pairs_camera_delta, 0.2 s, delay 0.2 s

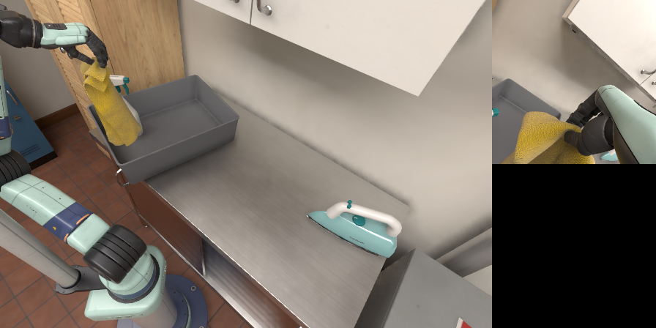R -401 -281 705, 26 41 87, 76 -65 8, 3, tips 13 35 125, 19 54 126, 3 54 127, -13 48 121, -27 49 109. Camera 807, 8 -65 -76

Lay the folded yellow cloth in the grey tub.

position x=+7 y=+58 z=+84 rotation rx=-0.3 ry=-1.3 rz=-1.3 grip=-3 thumb thumb_x=+6 thumb_y=+33 thumb_z=-15 index index_x=+0 index_y=-21 index_z=-9 middle middle_x=+1 middle_y=-12 middle_z=-6 ring ring_x=+0 ring_y=+0 ring_z=+0 little little_x=+0 little_y=+1 little_z=+0
